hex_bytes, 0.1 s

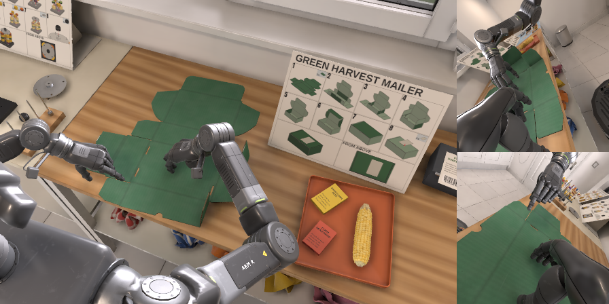R -154 942 573, 1 100 0, -95 0 31, 70, tips 15 4 124, 21 89 126, 4 89 125, -12 90 122, -27 92 108. L -386 926 546, 15 99 -2, -98 15 11, 60, tips 15 4 124, 15 -99 125, 6 -43 75, -10 -40 66, -21 -39 60. Base. Camera 1728, -2 83 56, 100 3 0

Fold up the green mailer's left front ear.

80580A8558008008004508008008008008008008008008008008008008008008008008008008008008008408017D47E27F984B7CA800800800800800800800800800800800800
